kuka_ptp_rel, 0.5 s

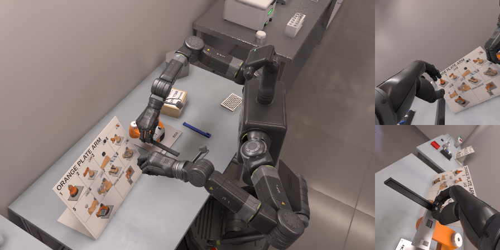R joints 105 17 -95 94 94 -49 13, 452 104 224, 0 5 -100, 39 92 5, 14, tips 15 34 124, 23 62 125, 6 63 125, -10 43 56, -22 42 50. L joints 70 109 -45 128 95 -36 16, 398 369 373, 51 -14 -85, -82 22 -53, 30, tips 15 -24 124, 24 -69 126, 6 -69 125, -10 -40 66, -22 -40 59. Torso joints 278. Base. Camera 222 1128 1423, 5 -69 -73, -99 -14 7

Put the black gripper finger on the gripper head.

R: PTP_REL {A1 2.22, A2 0.74, A3 0.48, A4 1.00, A5 3.13, A6 -0.96, A7 -1.69}
R: GRIP(0.4)
L: PTP_REL {A1 0.10, A2 0.06, A3 0.35, A4 0.23, A5 -0.05, A6 -0.27, A7 0.31}
